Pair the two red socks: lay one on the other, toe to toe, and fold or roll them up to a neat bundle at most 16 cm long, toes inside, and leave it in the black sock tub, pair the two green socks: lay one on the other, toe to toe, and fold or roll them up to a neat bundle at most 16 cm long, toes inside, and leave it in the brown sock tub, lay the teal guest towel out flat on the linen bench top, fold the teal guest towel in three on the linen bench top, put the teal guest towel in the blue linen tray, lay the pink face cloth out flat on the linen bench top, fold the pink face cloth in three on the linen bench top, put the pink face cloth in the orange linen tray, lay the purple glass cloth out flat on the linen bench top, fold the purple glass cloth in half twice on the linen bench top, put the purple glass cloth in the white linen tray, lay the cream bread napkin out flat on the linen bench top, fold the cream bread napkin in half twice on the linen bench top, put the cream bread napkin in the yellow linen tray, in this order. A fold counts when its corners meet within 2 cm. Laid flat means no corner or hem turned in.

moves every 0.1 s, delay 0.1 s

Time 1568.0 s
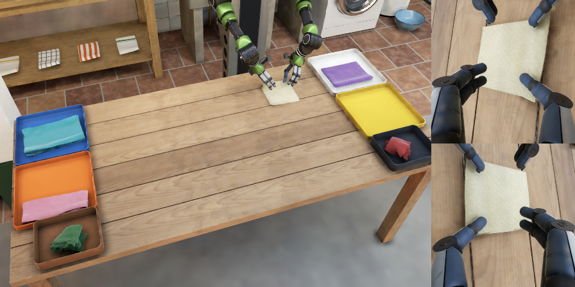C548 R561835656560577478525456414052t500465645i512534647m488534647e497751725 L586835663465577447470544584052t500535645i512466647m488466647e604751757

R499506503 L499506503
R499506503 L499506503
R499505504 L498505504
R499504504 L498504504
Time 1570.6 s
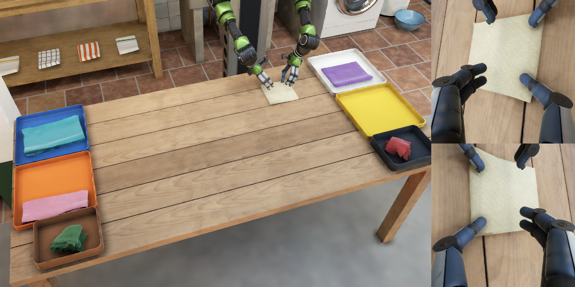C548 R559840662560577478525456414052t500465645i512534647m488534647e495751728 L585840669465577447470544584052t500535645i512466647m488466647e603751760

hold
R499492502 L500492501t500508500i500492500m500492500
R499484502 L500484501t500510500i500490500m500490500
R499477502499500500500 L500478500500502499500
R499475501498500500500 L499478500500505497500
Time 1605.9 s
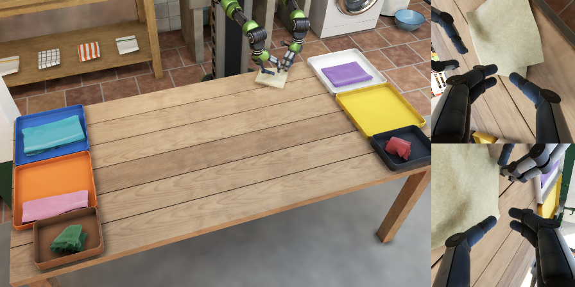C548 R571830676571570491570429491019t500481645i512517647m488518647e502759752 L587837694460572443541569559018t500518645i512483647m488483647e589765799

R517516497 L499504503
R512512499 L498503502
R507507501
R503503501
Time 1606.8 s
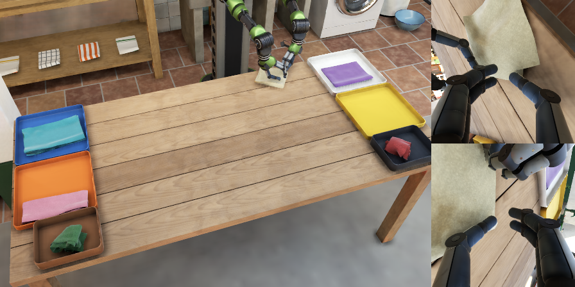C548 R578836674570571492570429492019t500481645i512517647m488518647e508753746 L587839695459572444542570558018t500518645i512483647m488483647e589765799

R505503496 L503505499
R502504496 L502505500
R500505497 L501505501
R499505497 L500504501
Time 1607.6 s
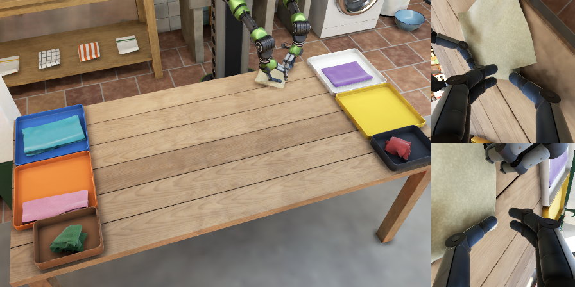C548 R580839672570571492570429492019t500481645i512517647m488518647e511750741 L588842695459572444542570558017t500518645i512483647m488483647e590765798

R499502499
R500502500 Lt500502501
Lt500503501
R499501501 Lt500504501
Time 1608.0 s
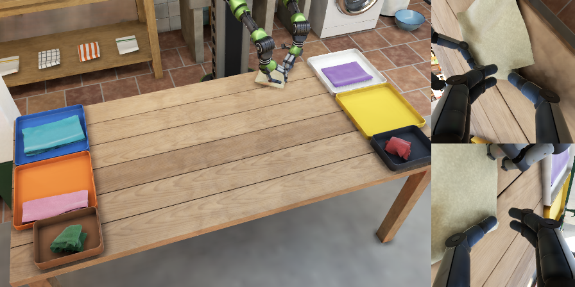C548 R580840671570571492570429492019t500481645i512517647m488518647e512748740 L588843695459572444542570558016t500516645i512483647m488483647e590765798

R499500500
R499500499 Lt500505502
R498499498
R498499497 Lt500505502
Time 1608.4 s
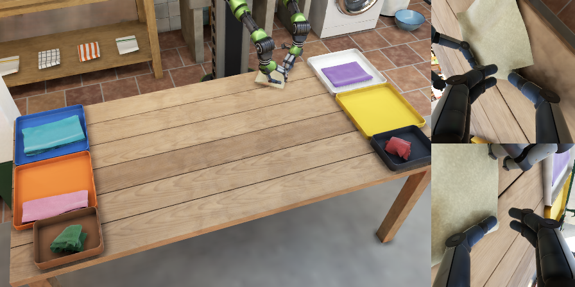C548 R580840671570571492570429492019t500482645i512517647m488518647e512748739 L588843695459572444542570558016t500516645i512483647m488483647e590765798

R498499496 L499501501t500506502
R498499496
R498499496
R498500496 Lt500506502
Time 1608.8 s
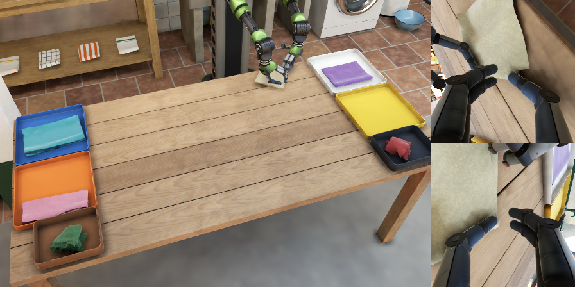C548 R579840670570571492570429492018t500482645i512517647m488518647e513746737 L588842695459572444542570558017t500517645i512483647m488483647e590765797

R498499496 Lt500507502
R498499496t500498501
R498499497
R498500498
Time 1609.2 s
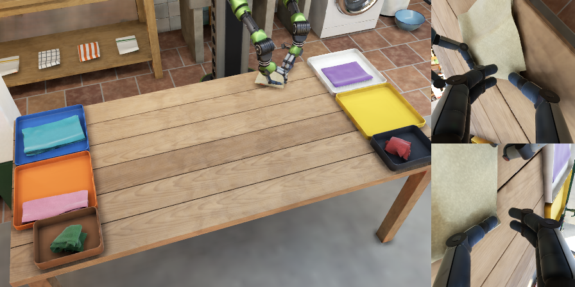C548 R579840668570571492570429492017t500483645i512517647m488518647e513744735 L588842695459572444542570558017t500517645i512483647m488483647e590765797

R499499499t500498501 Lt500507502
Lt500508502
hold
Rt500499500
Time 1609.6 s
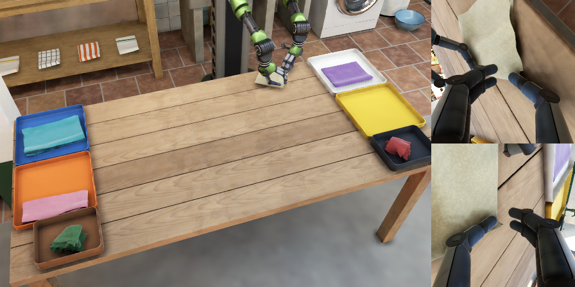C548 R579840667570571492570429492019t500481646i512517647m488518647e514743734 L588842695459572444542570558017t500517645i512483647m488483647e590765797

hold
Lt500508502
hold
hold
Lt500509502
Rt500499500
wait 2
R499499501
R499499500
R498499499
R498499498
R498499498
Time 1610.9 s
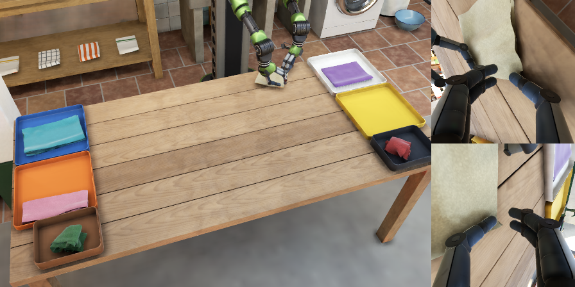C548 R578840667570571492570429492019t500481646i512517647m488518647e514742733 L588842695459572444542570558018t500518645i512483647m488483647e590765797

Lt500509502
R499498499
R499498499
hold
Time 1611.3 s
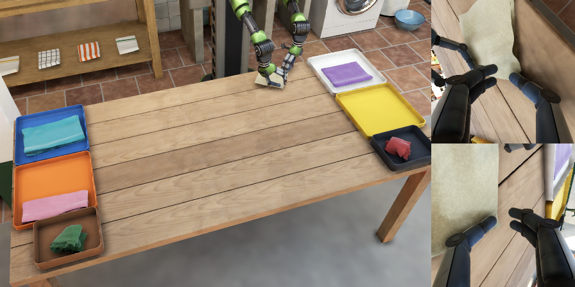C548 R578840666570571492570429492019t500481646i512517647m488518647e515741732 L588842695459572444542570558018t500518645i512483647m488483647e590765797

Rt500500499
Rt500500499
Rt500501500
Rt500500501
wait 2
R499499501500502500500 Lt500509502
R499500502500504499500
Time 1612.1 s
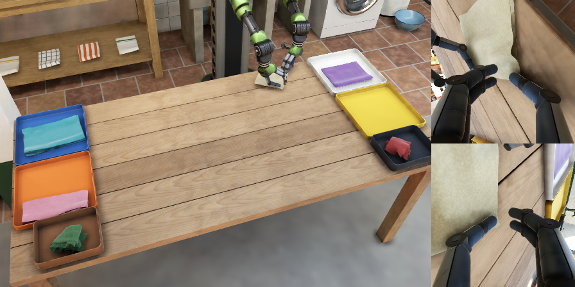C548 R578840666570571492570429492019t500482646i512517647m488518647e515740731 L588842695459572444542570558018t500518645i512483647m488483647e590765797

R499501502500505499500
R499501502500506499500
R500501501500506499500
R500501501500506499500t500499500
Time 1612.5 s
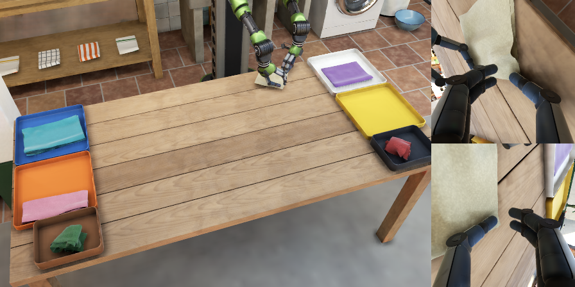C548 R578841666570570488569429488018t500482646i512517647m488518647e514742733 L588842695459572444542570558018t500518645i512483647m488483647e590765797

R499502501500506499500
R499501501499506499500
R499501501499506500500
R500501502500506500500t500497501
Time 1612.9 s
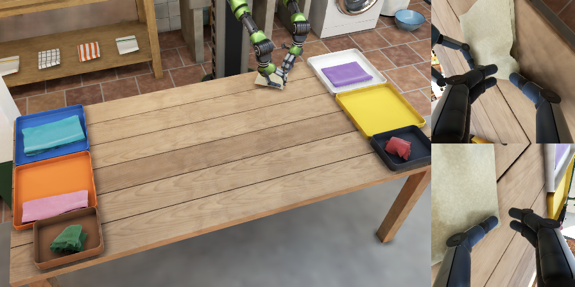C548 R578841665570570484568428484017t500483645i512517647m488518647e513744735 L588842695459572444542570558018t500518645i512483647m488483647e590765797

R500501501 L500501502
R500501501500503500500t500496501 L500500502
L500498502
Rt500495501 L501497502
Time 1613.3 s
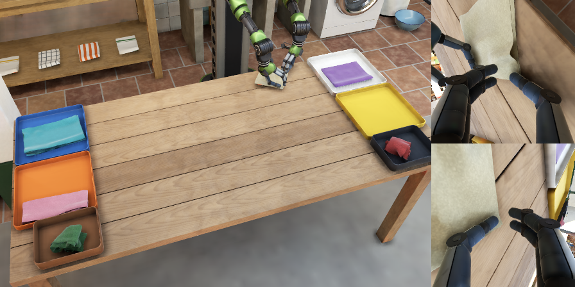C548 R578842665569570480567428480017t500484645i512517647m488518647e513746737 L588842695459572444542570558019t500519645i512483647m488483647e590765797

Rt500494502 L503496501t500507502
L504495501
Rt500494502 L506495500t500503501
Rt500494502 L507494499
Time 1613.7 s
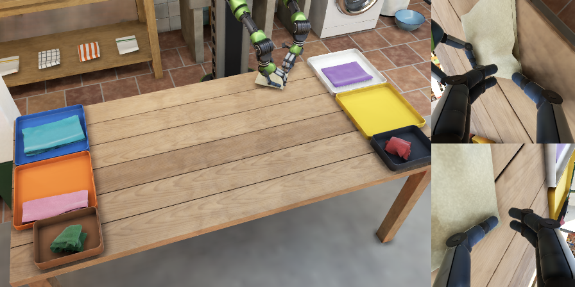C548 R578842665569570479567428480017t500483645i512517647m488518647e513746737 L588841695459572444542570558024t500524647i512483647m488483647e590765798

Rt500493502 L509493498t500496499
L509491497t500494498
L509491498t500494498
Rt500493502 L509490498t500496499
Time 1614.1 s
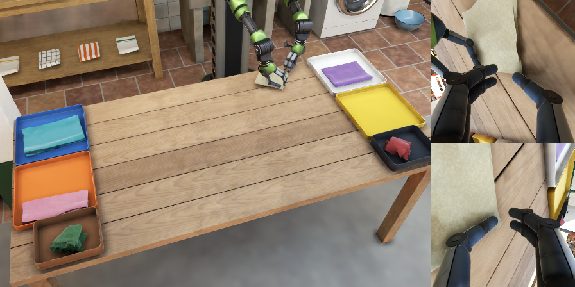C548 R578841665569570479567428480018t500483645i512517647m488518647e513746737 L591839694459572444542570558022t500522647i512483647m488483647e591764797

L508491500
Rt500492502 L506493502
L503495503
hold
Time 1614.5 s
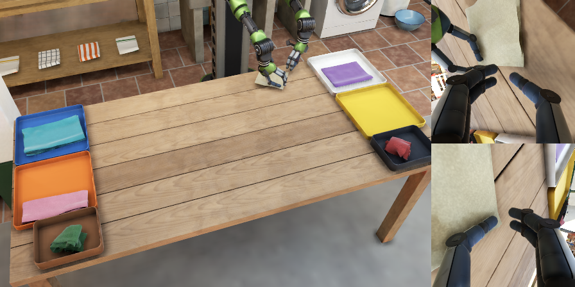C548 R578841665569570479567428480018t500483645i512517647m488518647e513746737 L594836694459572444542570558018t500518646i512483647m488483647e591764797

hold
hold
Rt500492503
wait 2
R498501502
R498500502t500492502
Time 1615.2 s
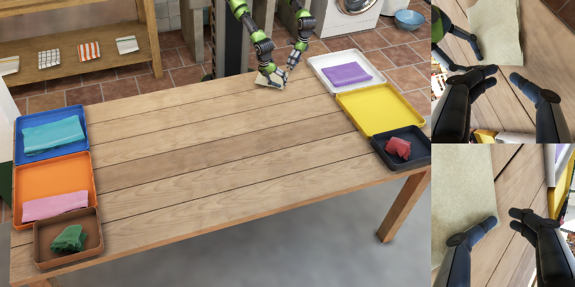C548 R578841665569570479567428480018t500482646i512517647m488518647e513746737 L594835694459572444542570558018t500518646i512483647m488483647e591765798

R498499502
R498498502
R498494501500501500500
R497490502500502500500
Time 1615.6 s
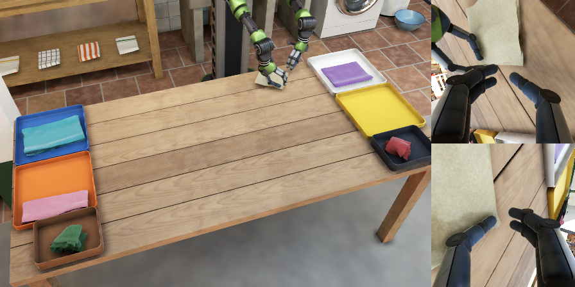C548 R578841665569570479567428480020t500481646i512517647m488518647e512747738 L594835694459572444542570558018t500518646i512483647m488483647e591765798

R494483503500505499500t500495501
R489476506499508498500t500498500
R483473510499509497500t500504499
R477475513499509497500t500506498
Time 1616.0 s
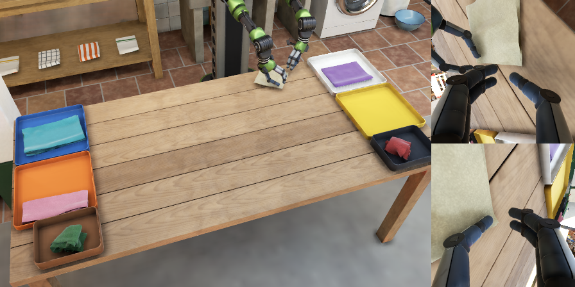C548 R577837666568569476565428477025t500475647i512517647m488518647e508752744 L594836694459572444542570558018t500518646i512483647m488483647e591765798

R472480516499508498500t500506498
R470484517499507498500
R470488518499506498500
R470490519499506498500
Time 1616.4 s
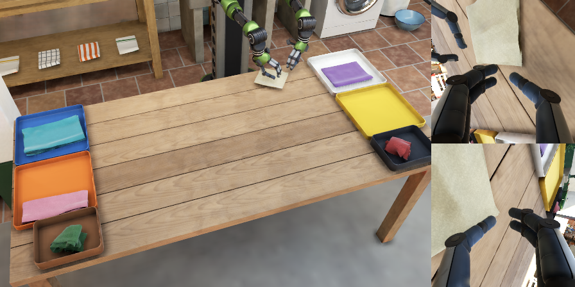C548 R569830670567568469561426472019t500481645i512517647m488518647e500760756 L594835694459572444542570558018t500518646i512483647m488483647e591765798

R471492521499506498500
R472493523499507498500
R472495525499506499500
R473496526499506499500
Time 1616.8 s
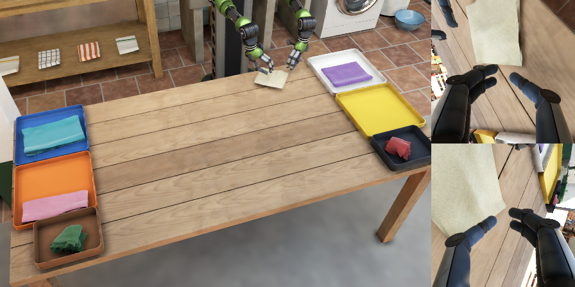C548 R559827676566566464558425468019t500481645i512517647m488518647e493765766 L594835694459572444542570558018t500518646i512483647m488483647e591765798

R474497527499506499500
R476498528500506499500
R478498527500505499500
R480499526500504499500
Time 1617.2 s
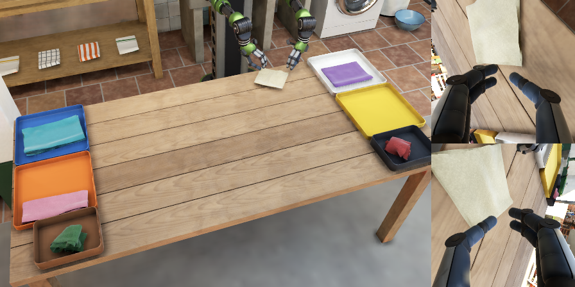C548 R551826684564565459555424465019t500481645i512517647m488518647e486768778 L594835694459572444542570558018t500518646i512483647m488483647e591765798

R484499522499503499500
R488499517499503500500
R493499511
R497499506500501500500
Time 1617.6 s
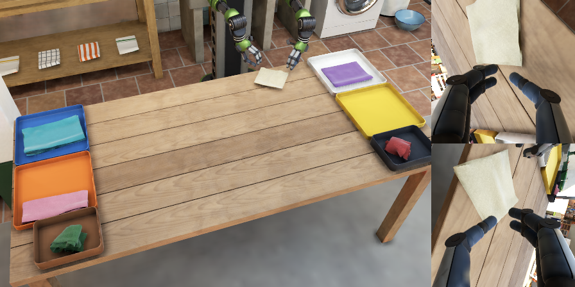C548 R545826691563564456553423463019t500481645i512517647m488518647e482768787 L594835694459572444542570558018t500518646i512483647m488483647e591765798

hold
hold
hold
R503502503500503500500 L497499500500501500500
R507504505501506501500 L494499498500502500500
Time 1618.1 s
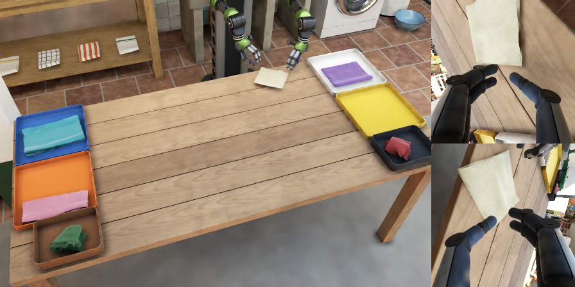C548 R544826692562564455552423463019t500481645i512517647m488518647e481768788 L594835694459572444542570558018t500518646i512483647m488483647e591765798

R512508507501509501500 L491499496499503500500
R517510508502512502500 L488499495499504500500
R519513509502514502500 L486499494499504500500
R520514509502515502500 L484499493499504500500
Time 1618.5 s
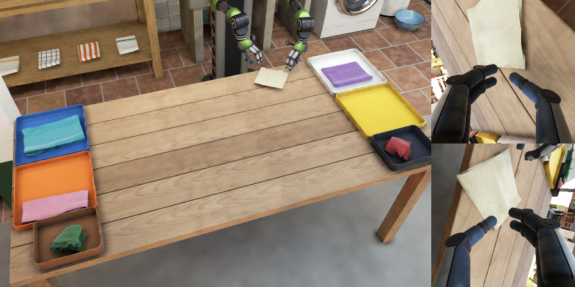C548 R547828694557566451550425457019t500481645i512517647m488518647e481768788 L592835693457572445544570557018t500518646i512483647m488483647e591764797

R519516509502515502500 L484501493500504500500
R518516508502514502500 L483502494500505500500
R517517507502514502500 L483506496500505501500
R515517506503513502500 L484508497499504501500
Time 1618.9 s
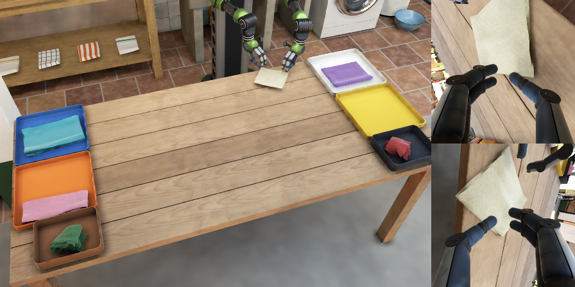C548 R554833696547568444544427448019t500481645i512517647m488518647e483768786 L587836691455571447547570554018t500518646i512483647m488483647e590763794

R513514504502510501500 L487509498499503501500
R510511503502508501500 L489507499499503500500
L493504500
hold
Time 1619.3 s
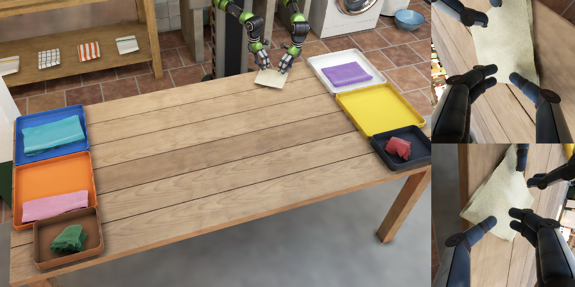C548 R558838697538570440538429441019t500481645i512517647m488518647e486768783 L582839689452571448548571552018t500518646i512483647m488483647e590763792

hold
L499500501
hold
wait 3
R500501501 L500501501
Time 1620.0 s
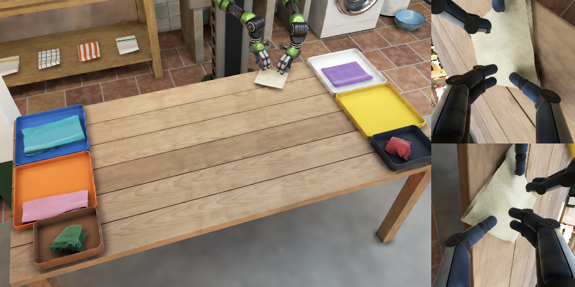C548 R559839697537571440537429440019t500481645i512517647m488518647e487768782 L581839689451571449549571551018t500518646i512483647m488483647e589763791

R500503501 L500503501
R500505501 L500504501
R500505501 L500505501
R500505501 L500505501
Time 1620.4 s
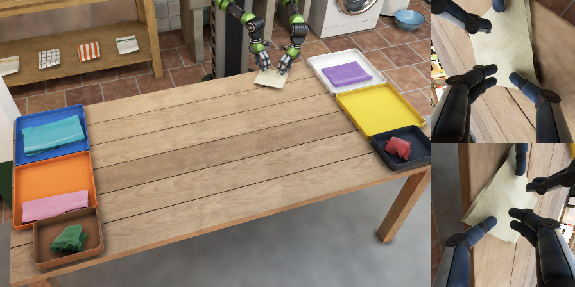C548 R559840698537571440537429440019t500481645i512517647m488518647e487768782 L581840689451571449549571551018t500518646i512483647m488483647e589762791

R500504501 L499504501
R500504501 L499503501
L499502501
hold
